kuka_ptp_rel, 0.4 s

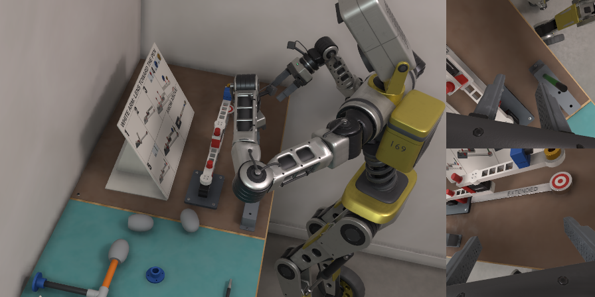R joints 25 21 -24 136 -132 97 -155, 383 -46 1009, 40 60 -69, 60 -74 -29, 108. L joints 76 71 -60 128 109 -98 -62, 310 235 1041, -10 -22 -97, -86 50 -3, 41. Torso joints 426. Base. Camera -270 1448 2219, 35 -64 -68, -82 -56 10

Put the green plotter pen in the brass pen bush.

L: PTP_REL {A1 -2.67, A2 9.98, A3 1.39, A4 5.82, A5 2.76, A6 0.93, A7 -10.93}
